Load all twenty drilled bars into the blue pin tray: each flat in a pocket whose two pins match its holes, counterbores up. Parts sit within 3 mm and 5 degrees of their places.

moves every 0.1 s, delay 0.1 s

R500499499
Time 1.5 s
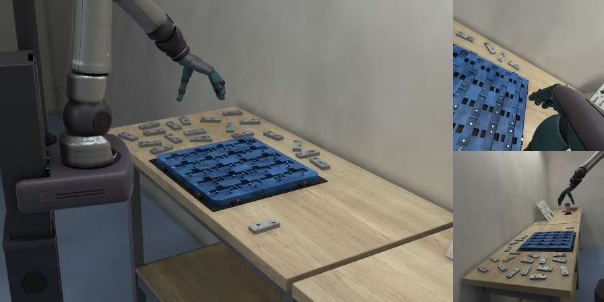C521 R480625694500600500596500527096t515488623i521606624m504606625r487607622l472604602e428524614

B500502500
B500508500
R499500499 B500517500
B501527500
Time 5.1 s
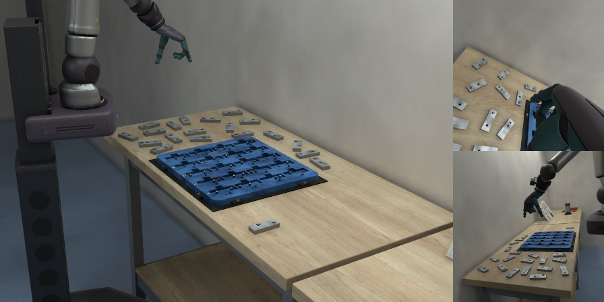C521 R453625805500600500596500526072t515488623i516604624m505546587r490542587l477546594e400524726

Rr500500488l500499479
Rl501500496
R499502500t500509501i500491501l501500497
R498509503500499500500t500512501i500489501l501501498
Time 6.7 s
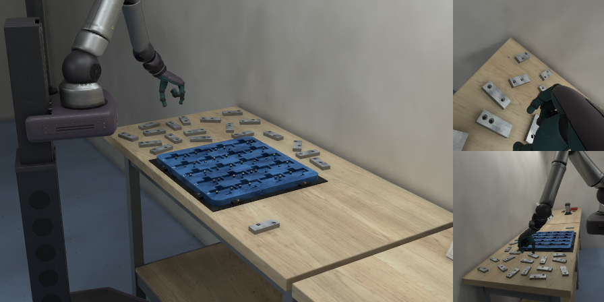C521 R448674828500600499588501548033t515514624i515580625m506543574r490540566l479539560e419546768

R496527511
R497515506501498500500
hold
hold
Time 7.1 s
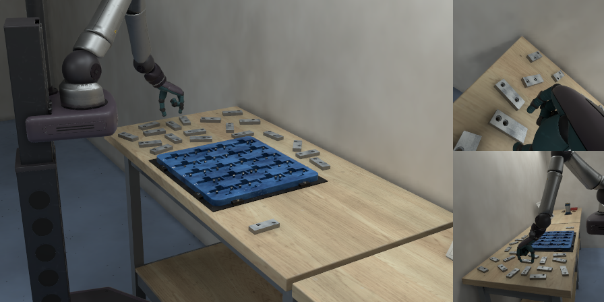C521 R447681831500600500586500551033t515513624i515580625m506544574r490540566l479539560e421551773

hold
R500499499
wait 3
R500498498
hold
hold
R499498498
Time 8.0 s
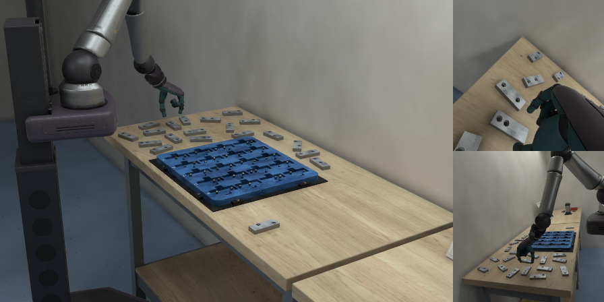C521 R447681831500600500586500551033t515513624i515580625m506543574r490540566l479539560e421551773

hold
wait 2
R500513502t500505500i500497500
R501526506t500506500i500495500
R502534507t500506500
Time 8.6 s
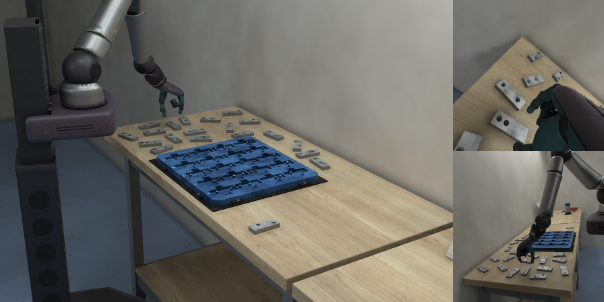C521 R447682831500600500586500551031t515516624i515578625m506543574r490540566l479539560e421551773

R501533505t500504500i500496500
R500525502t500504500i500496500
R499516500i500496500
Rt500504500i500496500
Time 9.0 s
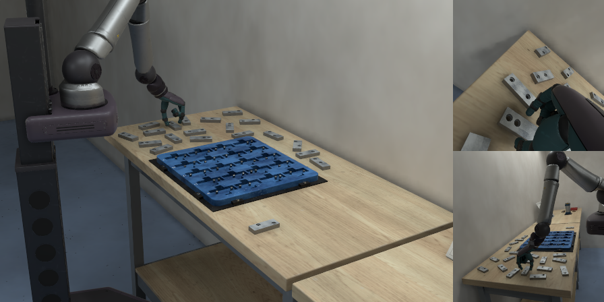C521 R448693833500600500586500551022t515522624i515573625m506543574r490540566l479539560e424560780

R500503500t500504500i500496500
R500501499t500504500i500496500
Rt500504500i500496500
Rt500504500i500496500
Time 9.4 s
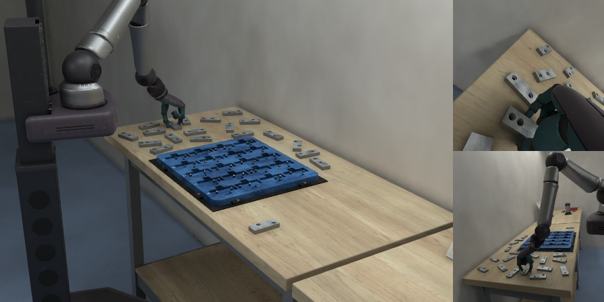C521 R448694833500600500586500551015t515526625i515568625m506543574r490540566l479539560e425561780

Rt500500499i500501500
Rt502516496i502485496m500500499r500500499l500500499
Rt504532487i505469487m500500497r500500497l500500497
Rt505543479i507459478l501500497
Ri508460479m500500497r500500497
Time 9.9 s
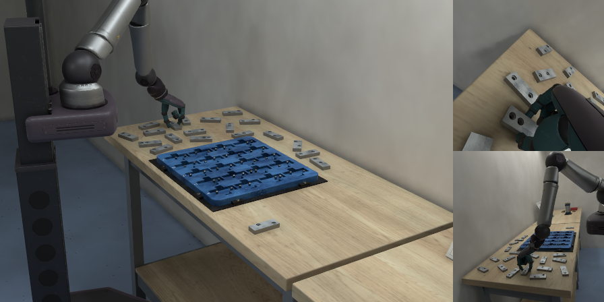C521 R448694833500600500586500551012t516529624i515567625m506544572r490540564l479539557e425561780

Ri508459479m500500497r500500497l501501498
Ri508459478m500500497l501500498
Rt505540480m500500497r500500497l500500498
Ri508458478m500500497r500500497l500500498
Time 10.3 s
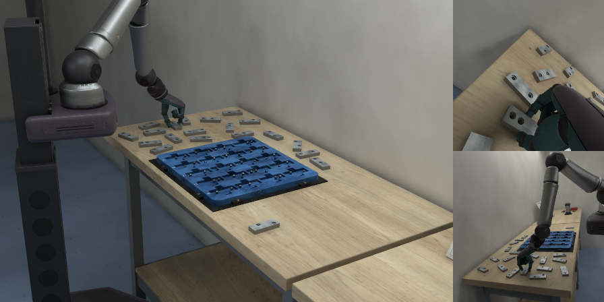C521 R448694833500600500586500551011t515529624i515567625m506544568r490540561l479540555e425561780

hold
Rm500500497r500501498l500501498
hold
Rm500500498r499501498l502498504
hold
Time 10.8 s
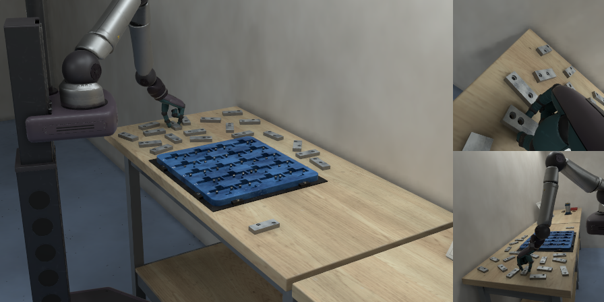C521 R448694833500600500586500551011t515529624i515567625m506544564r491541558l479540552e425561780

hold
Rl502498504
Rl502498504
Rl502498503
Rl502498503
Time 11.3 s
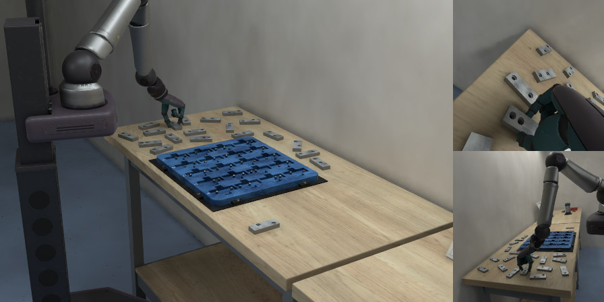C521 R448694833500600500586500551011t515529624i515567625m506544564r490541557l481536559e425561780

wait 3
R499493499
R500487497500501500500
R502476489500503500500
R505469478500507500500
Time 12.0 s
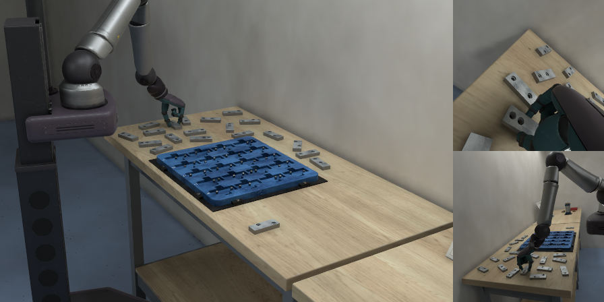C521 R448692833500600500586500551011t515529624i515567625m506544564r490541557l481534562e424559779

R510467460500512500500
R515471444500518500500
R519480428500523500500
R522489417500526500500
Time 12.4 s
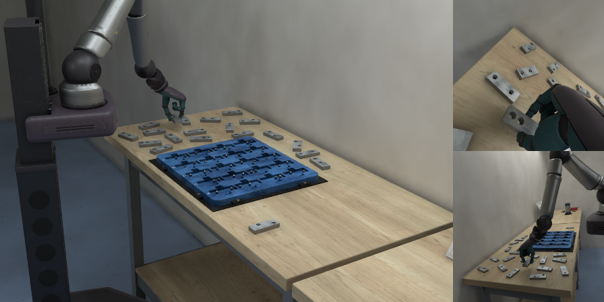C521 R451684824500600500591500542011t515529624i515567625m506544564r490541557l481534562e423552772

R524495411500528500500
R524498408500529500500
R524499408499529500500e509489479
R524500407499529500500e511491480
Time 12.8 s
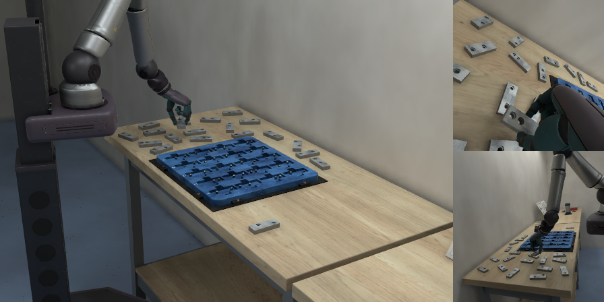C521 R459681795500600501599500511011t515529624i515567625m506544564r490541557l481534562e426545762

R524499408499529500500
R524500407500530500500
R524499407500530500500
R524499407500529500500
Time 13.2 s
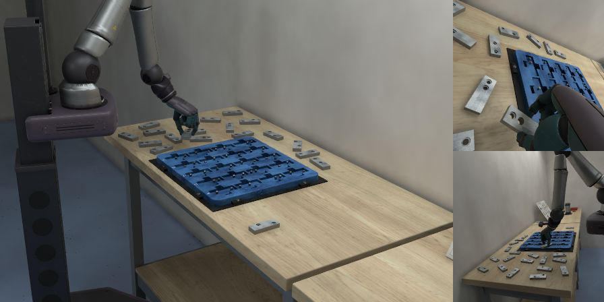C521 R467681768500600501598500480011t515529624i515567625m506544564r490541557l481534562e430543755

R524499407499529500500
R524500407499529500500e521501473
R524500407499530500500e522502468
R524499407499530499500e524502461
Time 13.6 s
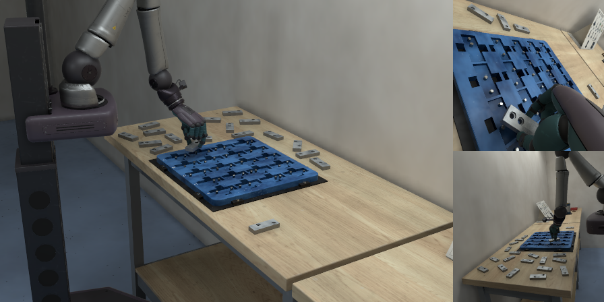C521 R475681740500600500587501452011t515529624i515567625m506544564r490541557l481534562e437543746

R524499408500530499500
R523499408500529500500
R521501416500526500500
R519503425499523500500
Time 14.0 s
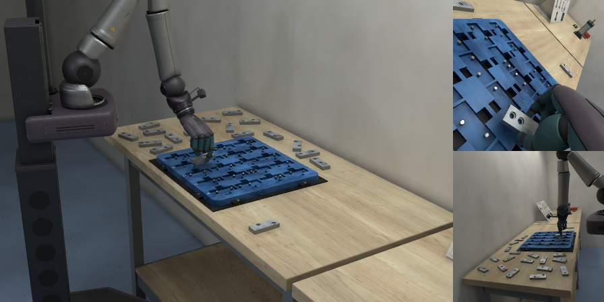C521 R481681716500600501571500429011t515529624i515567625m506544564r490541557l481534562e443543736

R514508442499518500500
R510511459499513500500
R506510476500508499500
hold
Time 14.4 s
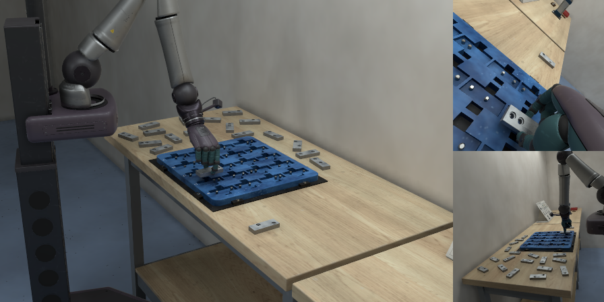C521 R487683696500600500554500416011t515529624i515567625m506544564r490541557l481534562e449547729

hold
R499500498
hold
hold
R498502501500498500500
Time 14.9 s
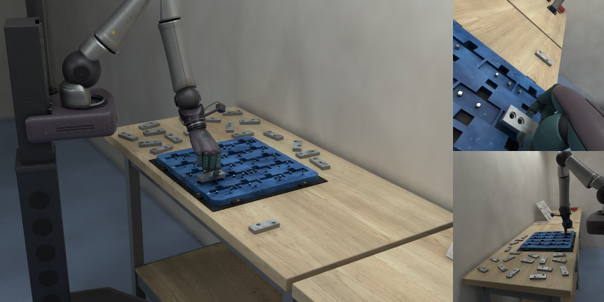C521 R488685693500600500551500414011t515529624i515567625m506544564r490541557l481534562e451548728

R497505503500497500500
R497506503e506504492
R498506502e506504489
R499506500e506504487
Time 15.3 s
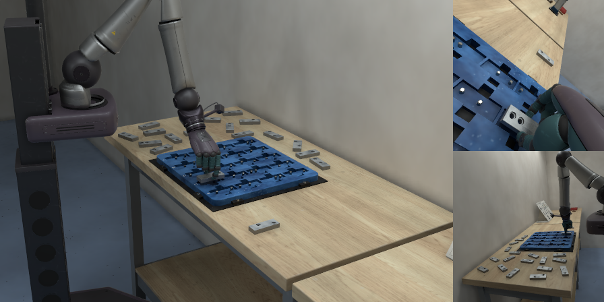C521 R487686693500600500553500415011t515529624i515567625m506544564r490541557l481534562e452549726

R500506500e506505487
R499507500e506506487
R499508499e507506487
Re506506490
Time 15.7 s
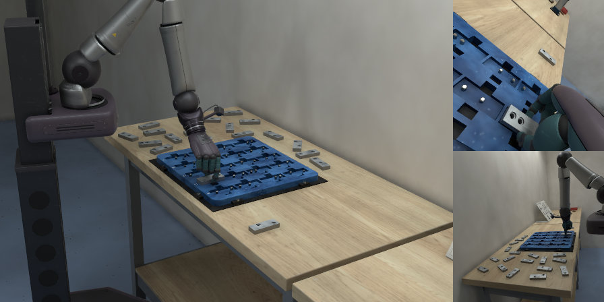C521 R487688694500600500553500415011t515529624i515567625m506544564r490541557l481534562e454550724

hold
hold
hold
hold
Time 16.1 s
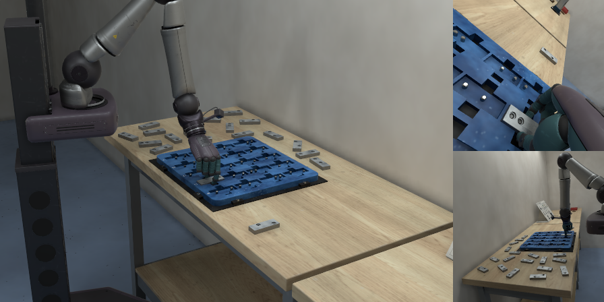C521 R487690694500600500554500416011t515529624i515567625m506544564r490541557l481534562e455551721

R499501499t502522492i504477492l500500501e501501496
Rt500501500i500499500l500501500e501501493
Rt500498500i500502500l501500500e501500490
R499498500t500497500i499504500l501500500e499499489
R499494500t500488500i500510500m500500503r500500502l500501499e496495492
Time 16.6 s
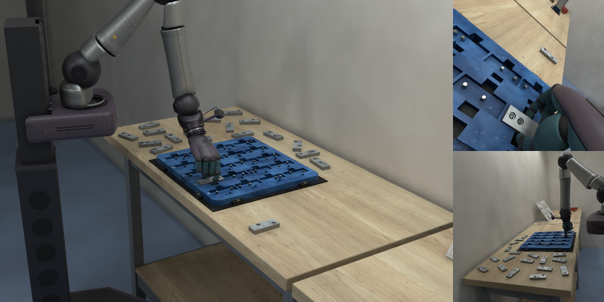C521 R487690694500600500553500415015t516526624i515569625m506544564r490541557l481534562e455552720

R499489501t500484500i500515500m500500506r500498503l499502499
R498482509t499488500i500508500m500500506r500499506l500502500
R497478520t499492500i500504500m500500506r500499504
R494479538t500498500m500500505l500502500
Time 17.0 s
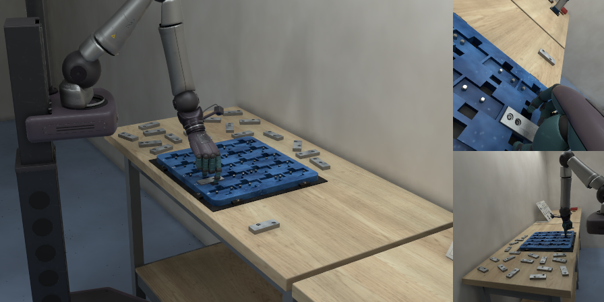C521 R487686695500600500553500415035t515512624i515581625m506543571r490540562l480536561e452548719

R492483553500501500500t500501500r500500502
R488489568e485492537
R485494578500502501500r500500502
R482498584r500500502l500501499
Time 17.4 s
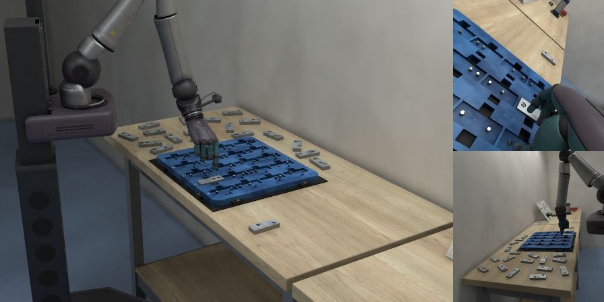C521 R484681714501600500553500415034t515513624i515581625m506543574r490540564l479538561e446544729

R479499586500502501500r500500502
R476500586
R474500585500502500500e496509536
R471500584500502500500e496511535
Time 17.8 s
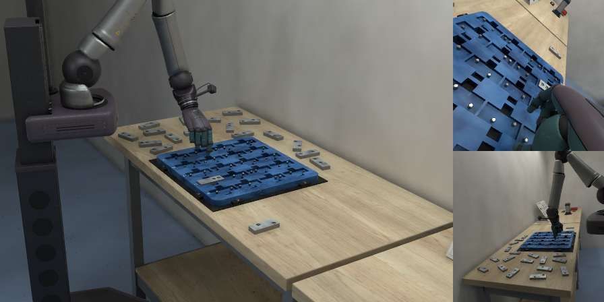C521 R478681740500600500551500414034t515513624i515581625m506543574r490540566l479539560e444546741

R468500583e496513535
R465500581501502501500e495514537
R462499580501502501500e493515538
R458500578501502501500e492517540
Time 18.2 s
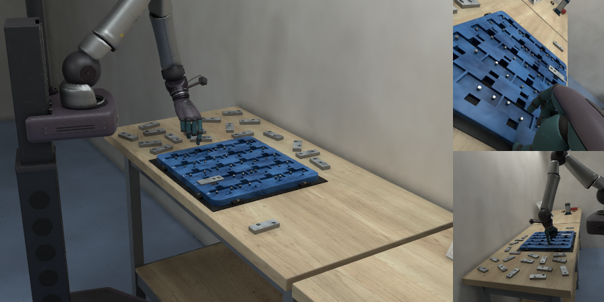C521 R468681765500600500549500413034t515513624i515581625m506543574r490540566l479539560e443550752

R455500577500502500500e490519541
R451500574500502500500e487520541
R448499572500502500500e484521541
R444499569501502500500
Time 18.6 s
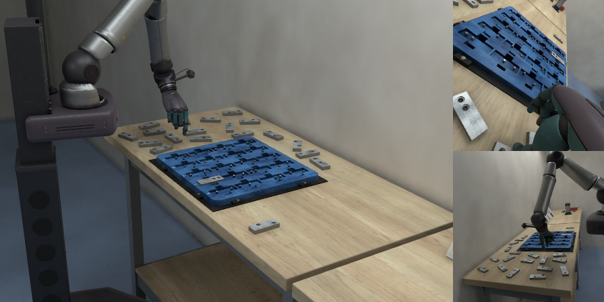C521 R454681789500600499547499412034t515513624i515581625m506543574r490540566l479539560e439556764

R442499566501502500500e467517545
R444500558501502500500e455512545
R448500549500502501500e446507541
R459499536e450505532
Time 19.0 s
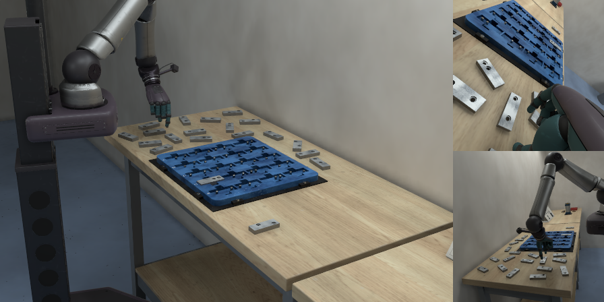C521 R437681808500600500545500411034t515513624i515581625m506543574r490540566l479539560e428560778

R470499525e459503522
R482499514501501500500
hold
hold
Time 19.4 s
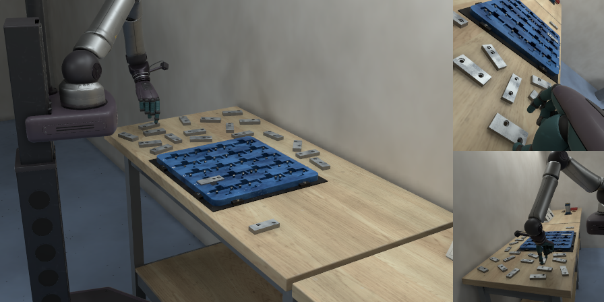C521 R430681814500600500544500410034t515513624i515581625m506543574r490540566l479539560e417561783

hold
R499499499
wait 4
R499500499
hold
hold
R502513498t500505500i500495500e493508509
R504525497e491516515
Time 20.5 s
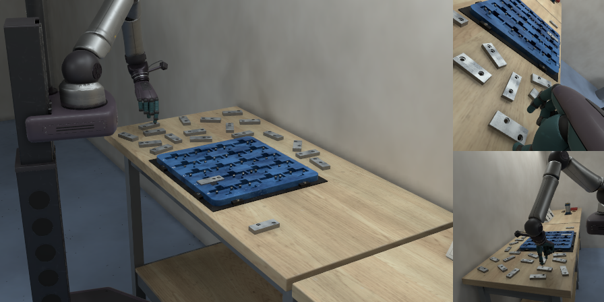C521 R430682814500600500544500410033t515514624i515580625m506543574r490540566l479539560e417561783

R505533497i500495500e487521519
R504532498t500504500i500495500e486521518
R502524498i500495500e489516514
R501516498t500503500i500496500
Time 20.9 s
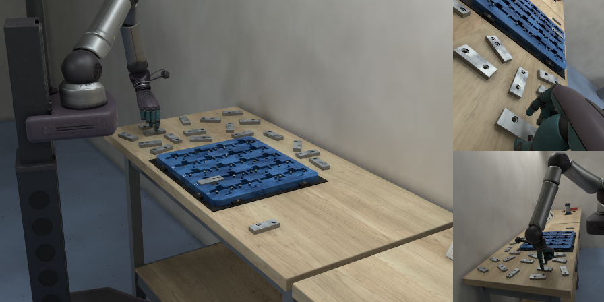C521 R431692814500600500544500410024t515519624i515573625m506543574r490540566l479539560e413567789

Rt500503500i500496500
Rt500503500i500496500
R500501499t500504500i500496500
Ri500496500
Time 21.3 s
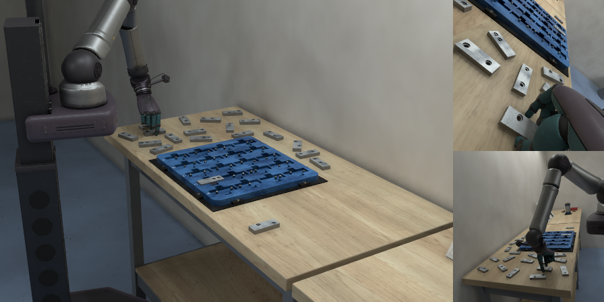C521 R431694814500600500544500410019t515523624i515569625m506543574r490540566l479539560e412568790

Rt500504500i500496500
Rt500504500i500495500
Rt500499500i500497500
Rt501515496i502484495m500500499r500501499l500501498
Rt502524493i504476491m500500498r500501498l503496501
Rt502524493l503496501
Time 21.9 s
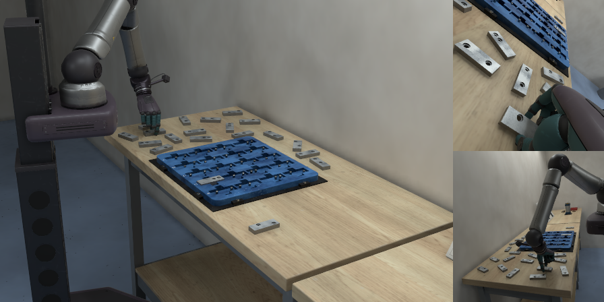C521 R431694814500600500544500410014t515525624i515565625m506543573r490541565l479538559e412568790

hold
Rm500500499l501498502
Ri503479492
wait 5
R500494499
R501487499500499500500
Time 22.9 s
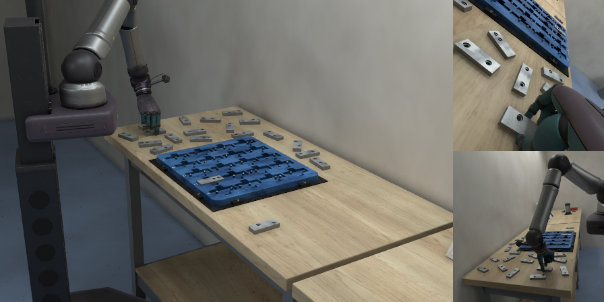C521 R431694814500600500544500410013t515526624i516565625m506544572r490541564l481533562e412568790

R506476501500495500500
R513469503500489500500
R525467506500480500500
R535471507500472500500
